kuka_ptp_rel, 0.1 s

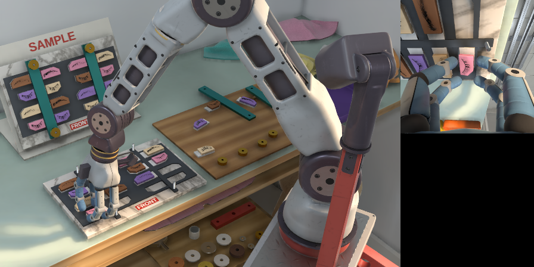R joints -18 29 121 18 21 -154, 762 182 37, 12 16 -98, -90 43 -5, 29, tips 18 -22 147, 18 22 147, -18 19 145, -18 -18 145. Torso joints 383. Base. Camera 94 1056 1051, 34 -73 -59, -89 -46 5

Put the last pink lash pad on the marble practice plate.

PTP_REL {A1 -1.68, A2 -0.04, A3 -0.07, A4 -9.28, A5 -0.42, A6 10.39}
SET_ring({ring_x 0.0, ring_y -1.1, ring_z 0.3})
